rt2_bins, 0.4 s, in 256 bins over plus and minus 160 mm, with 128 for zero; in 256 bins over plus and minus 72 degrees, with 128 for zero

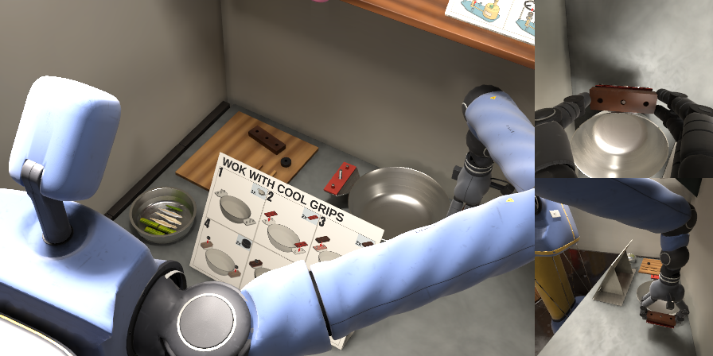R 819 -466 118, 0 0 -100, -100 9 0, 106, tips 0 -66 177, 15 63 178, -15 62 178. Base. Camera -450 -597 1549, 61 31 -73, 44 -90 -1

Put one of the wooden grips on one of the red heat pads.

0 128 128 123 128 128 128 103 128 128 128 128 128 128 128 128 128 128 128 128
